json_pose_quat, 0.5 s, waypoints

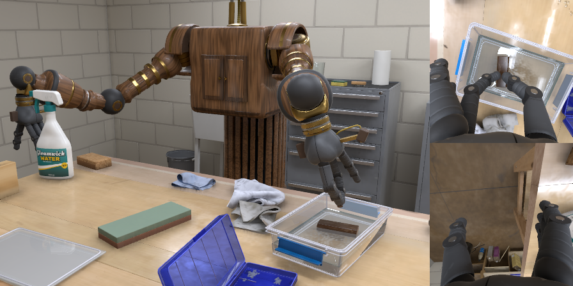R 661 -453 60, 0 0 -100, 0 100 0, 126, tips 0 -75 145, 23 74 147, 0 74 147, -23 74 147. L 687 580 93, -6 34 -94, 100 7 -3, 1, tips 0 10 146, 23 -93 137, 0 -9 148, -23 -91 137. Camera 1570 800 436, -83 -49 -25, -51 86 -1
{"right": {"position": [0.661, -0.453, 0.060], "rotation": [0.000, 0.000, -1.000, 0.000], "gripper": 0.126, "thumb": [0.000, -0.075, 0.145], "index": [0.023, 0.074, 0.147], "middle": [0.000, 0.074, 0.147], "ring": [-0.023, 0.074, 0.147]}, "left": {"position": [0.687, 0.580, 0.093], "rotation": [0.140, -0.672, -0.719, -0.108], "gripper": 0.001, "thumb": [0.000, 0.010, 0.146], "index": [0.023, -0.093, 0.137], "middle": [0.000, -0.009, 0.148], "ring": [-0.023, -0.091, 0.137]}}

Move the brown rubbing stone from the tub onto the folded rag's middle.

{"right": {"position": [0.662, -0.453, 0.059]}, "left": {"position": [0.688, 0.579, 0.093], "gripper": 0.126, "thumb": [0.000, 0.075, 0.146], "index": [0.023, -0.074, 0.147], "middle": [0.000, -0.074, 0.147], "ring": [-0.023, -0.074, 0.147]}}
